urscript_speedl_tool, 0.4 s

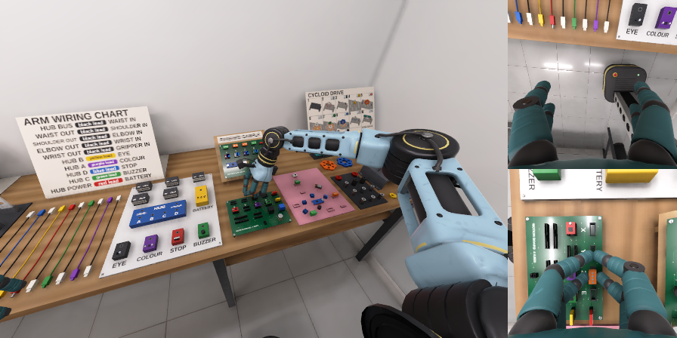R -11 448 415, -36 93 -11, -28 0 96, 0, tips 19 -5 130, 19 8 130, -19 13 131, -19 -12 131. L -435 311 50, 0 100 0, 94 0 35, 112, tips 19 66 131, 19 -66 131, -19 -66 131, -19 66 131. Base. Camera 1302, 0 63 77, 100 0 0

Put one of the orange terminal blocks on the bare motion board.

speedl(in_tool([-0.010, 0.002, 0.021, 0.04, -0.01, 0.02]), a=5) # right
rq_move(255) # right
set_thumb([0.000, 0.000, 0.000]) # right
set_index([0.000, 0.000, 0.000]) # right
set_middle([0.000, 0.000, 0.000]) # right
set_ring([0.000, 0.000, 0.000]) # right
speedl(in_tool([0.000, 0.000, 0.000, 0.00, 0.00, 0.00]), a=5) # left
rq_move(0) # left
set_thumb([0.000, 0.000, 0.000]) # left
set_index([0.000, 0.000, 0.000]) # left
set_middle([0.000, 0.000, 0.000]) # left
set_ring([0.000, 0.000, 0.000]) # left
set_base([0.000, 0.000, 0.000])
